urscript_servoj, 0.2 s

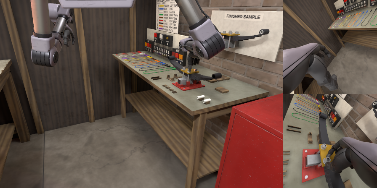R joints -15 34 103 18 -52 28, 412 -461 987, -1 3 -100, 97 -25 -1, 3, tips 13 34 124, 22 60 125, 5 45 63, -12 42 56, -28 40 51. L joints 1 10 129 8 -92 6, 441 299 1143, 0 0 -100, -100 1 0, 38, tips 15 -10 115, 24 -82 117, 5 -43 74, -11 -40 66, -27 -38 59. Torso joints 758. Base. Camera -770 -140 1353, 91 -1 -41, -1 -100 -1
servoj([-0.2650, 0.5966, 1.7915, 0.3212, -0.9008, 0.4834]) # right
rq_move(246) # right
set_thumb([0.013, 0.034, 0.124]) # right
set_index([0.022, 0.060, 0.125]) # right
set_middle([0.005, 0.045, 0.063]) # right
set_ring([-0.012, 0.042, 0.056]) # right
set_little([-0.028, 0.040, 0.051]) # right
servoj([0.0131, 0.1750, 2.2560, 0.1447, -1.6138, 0.1051]) # left
rq_move(154) # left
set_thumb([0.015, -0.010, 0.115]) # left
set_index([0.024, -0.082, 0.117]) # left
set_middle([0.005, -0.043, 0.074]) # left
set_ring([-0.011, -0.040, 0.066]) # left
set_little([-0.027, -0.038, 0.059]) # left
set_torso([0.758])
set_base([0.000, 0.000, 0.0000])

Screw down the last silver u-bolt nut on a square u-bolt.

servoj([-0.1805, 0.3968, 1.7559, -0.1174, -1.1441, 0.9787]) # right
rq_move(255) # right
set_thumb([0.016, 0.045, 0.120]) # right
set_index([0.021, 0.048, 0.120]) # right
set_little([-0.027, 0.039, 0.052]) # right
servoj([0.0142, 0.1743, 2.2551, 0.1440, -1.6142, 0.1044]) # left
rq_move(155) # left
set_thumb([0.016, -0.010, 0.115]) # left
set_base([0.000, 0.000, -0.0001])
